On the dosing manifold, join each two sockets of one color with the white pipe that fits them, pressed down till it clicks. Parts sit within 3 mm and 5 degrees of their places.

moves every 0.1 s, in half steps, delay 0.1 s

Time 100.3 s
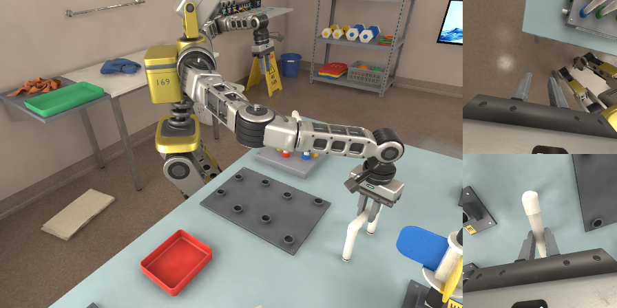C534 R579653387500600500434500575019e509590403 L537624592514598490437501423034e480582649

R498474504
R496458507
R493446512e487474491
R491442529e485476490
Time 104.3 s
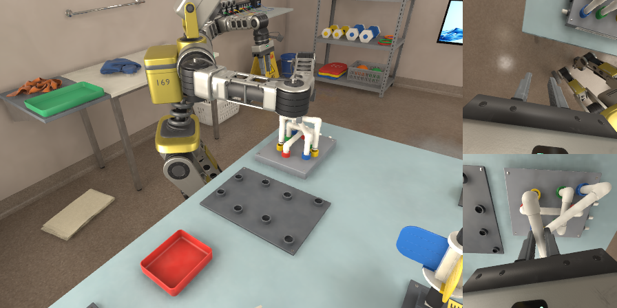C534 R557639496500600500539500592019e535586427 L537624592514598490437501423034e480582649

R500500500
R499504502
R498508504
R498508504
R499508502
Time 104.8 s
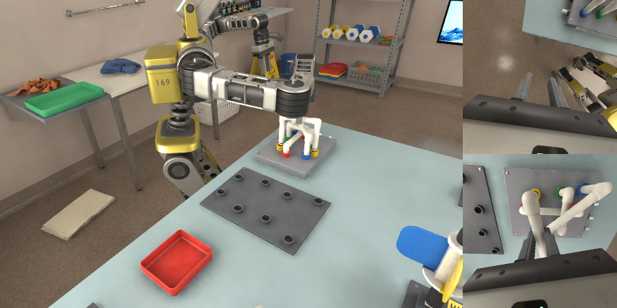C534 R557640497500600500540500592019e535586428 L537624592514598490437501423034e480582649

R500508500
R500508500
R500508500
R500506500
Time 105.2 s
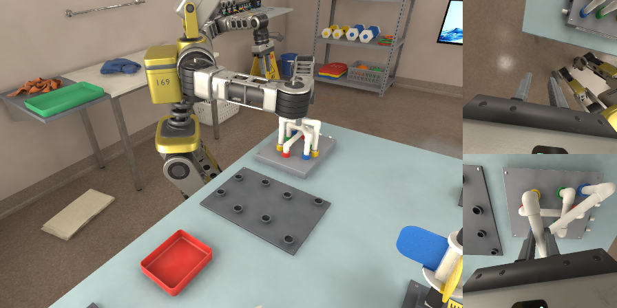C534 R557642497500600500540500592019e535587428 L537624592514598490437501423034e480582649

R500506500
R500508500
R500508500
R500508500
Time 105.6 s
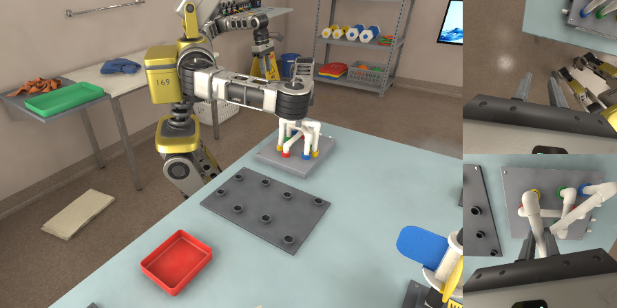C534 R557644497500600500540500592019e535588428 L537624592514598490437501423034e480582649

R500508500
R501506498
R500506500
R500508500
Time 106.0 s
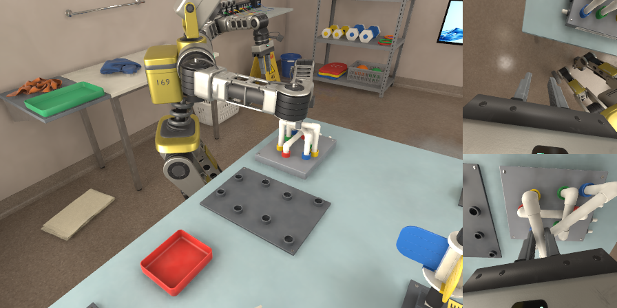C534 R557645497500600500539500592019e535589428 L537624592514598490437501423034e480582649

R500508500
R500510500
hold
R500512500
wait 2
R500506500
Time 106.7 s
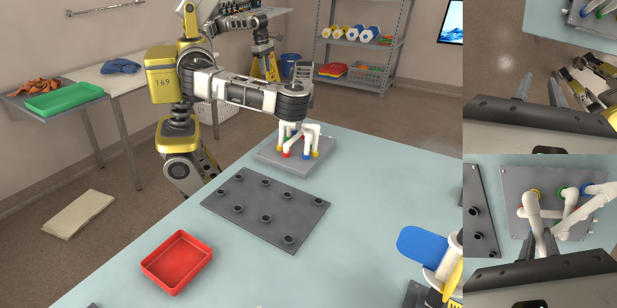C534 R557645497500600500540500592019e535589428 L536625592514598490437501423034e480582649

R501502498
R501500498
R501498498
R501496498
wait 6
R500498500500498500515
R500500500
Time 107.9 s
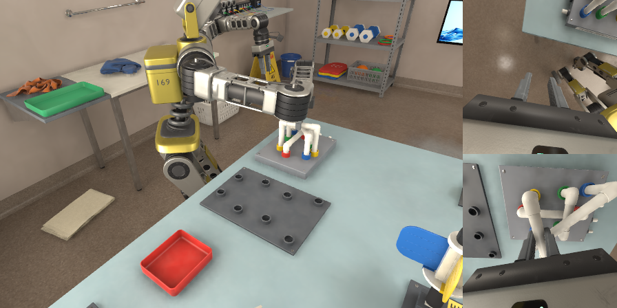C534 R557645497500600500539500592034e535589428 L537624592514598490437501423034e480582649

hold
R500498500
R500486500
R498472499
R498456499
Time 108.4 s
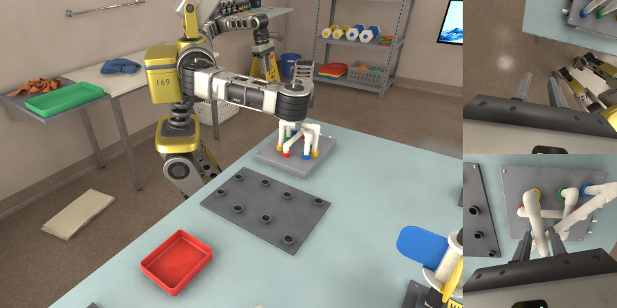C534 R557643497500600501539499592034e535587428 L537624592514598490437501423034e480582649

R499444497
R498436487
R492436476500500500513e486464479
R487444457
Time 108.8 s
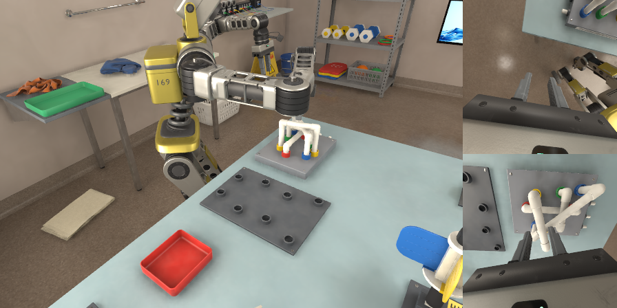C534 R557631494500600501539499592034e533581425 L537625592514598490437501423034e480582649

R482456441499500502524
R481464433
R482466432500500500513
R480466431
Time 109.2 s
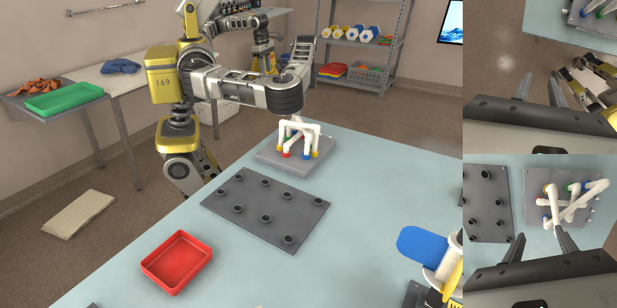C534 R553621481500600501539499592072e524578414 L537624592514598490437501423034e480582649

R480466431500500500507
R483470439
R484474449
R487480459
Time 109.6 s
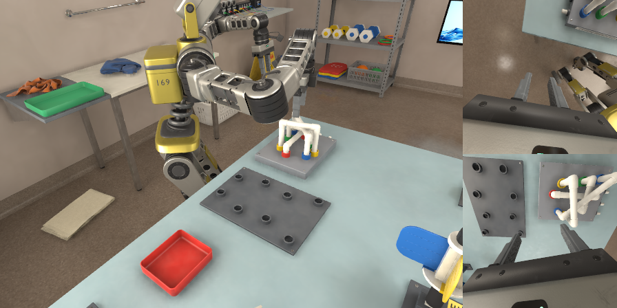C534 R549614467501600501539499592080e513577405 L537624592514598490437501423034e480582649

R491488470
R495494484
hold
hold
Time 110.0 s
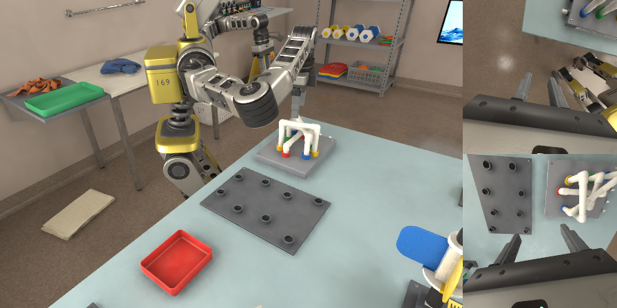C534 R547611462500600501539499592080e510577403 L537624592514598490437501423034e480582649

hold
hold
hold
hold
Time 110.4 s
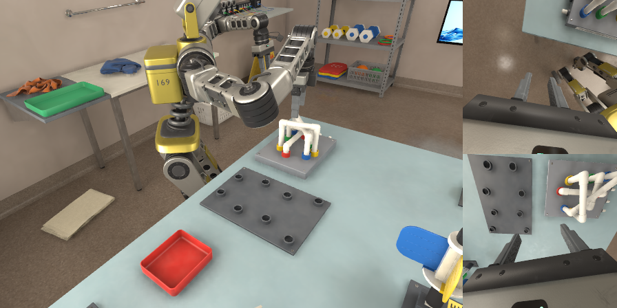C534 R547611462500600501539499592080e510577403 L537624592514598490437501423034e480582649

hold
hold
hold
hold
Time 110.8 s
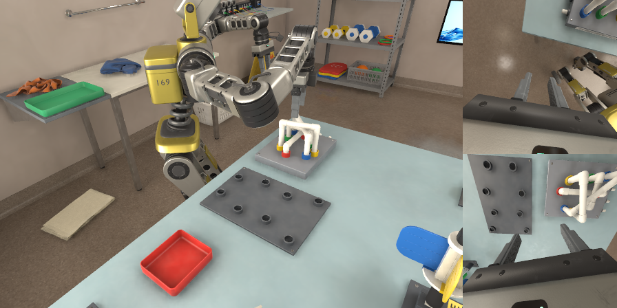C534 R547611462500600501539499592080e510577403 L537624592514598490437501423034e480582649

done
